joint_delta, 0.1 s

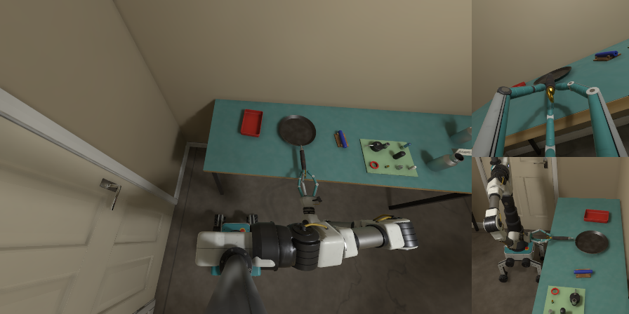R joints 37 80 -118 108 -80 -85 -63, 400 -405 902, 100 -4 0, -2 -59 -81, 24, tips 0 -18 199, 17 9 199, -16 9 199. Torso joints 400. Base. Camera 46 -11 1903, 41 1 -91, 1 -100 -1

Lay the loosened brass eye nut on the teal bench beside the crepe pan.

R483502520501497504845501t500500500i500501500m501500500 B500500500
